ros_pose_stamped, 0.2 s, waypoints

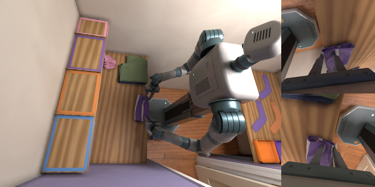R 312 -57 22, 13 40 -91, -99 -1 -14, 40. L 312 127 22, 12 -54 -83, 99 0 15, 40. Base. Camera 577 339 1202, -16 -35 -92, -98 -1 17
right_pose: {position: {x: 0.3122, y: -0.0569, z: 0.0223}, orientation: {x: -0.703, y: 0.679, z: 0.094, w: 0.190}}
right_gripper: {position: 0.0398}
left_pose: {position: {x: 0.3125, y: 0.1270, z: 0.0223}, orientation: {x: 0.690, y: 0.662, z: -0.150, w: 0.250}}
left_gripper: {position: 0.0397}
base: {forward: 0.0000, left: 0.0000, turn_left: 0.000}

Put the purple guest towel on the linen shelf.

right_pose: {position: {x: 0.3185, y: -0.0576, z: 0.0207}, orientation: {x: -0.703, y: 0.679, z: 0.094, w: 0.190}}
right_gripper: {position: 0.0300}
left_pose: {position: {x: 0.3184, y: 0.1272, z: 0.0217}, orientation: {x: 0.690, y: 0.662, z: -0.150, w: 0.250}}
left_gripper: {position: 0.0299}
base: {forward: 0.0002, left: 0.0001, turn_left: 0.000}
